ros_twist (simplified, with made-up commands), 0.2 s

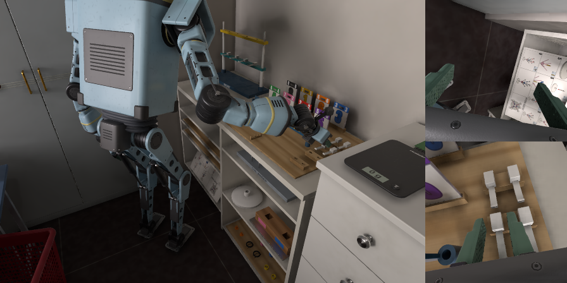R 116 -776 830, 59 -40 -71, -56 -83 0, 30. L 132 298 441, 55 -22 -80, 66 -48 58, 110. Base. Camera -882 -819 1435, 74 39 -55, 45 -89 -3

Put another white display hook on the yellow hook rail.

right_twist: {linear: {x: 0.024, y: -0.014, z: -0.031}, angular: {x: 0.00, y: 0.00, z: 0.00}}
right_gripper: {position: 0.030}
left_twist: {linear: {x: 0.000, y: 0.000, z: 0.000}, angular: {x: 0.00, y: 0.00, z: 0.00}}
left_gripper: {position: 0.110}
cmd_vel: {linear: {x: 0.000, y: 0.000}, angular: {z: 0.00}}
